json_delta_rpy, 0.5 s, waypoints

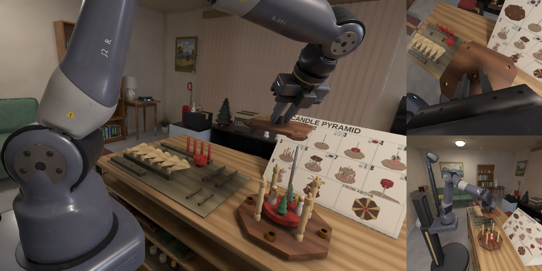R 498 -223 1187, 40 41 -82, 72 -70 0, 25. Base. Camera -52 -377 1287, 77 57 -30, 61 -79 7

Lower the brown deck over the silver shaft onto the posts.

{"arm": {"position": {"x": -10.7, "y": -60.1, "z": -16.7}, "rotation": {"roll": 0.0, "pitch": -0.1, "yaw": 0.1}, "grip": 0.15}, "base": {"forward": 0.1, "left": 0.2, "turn_left": 0.0}}
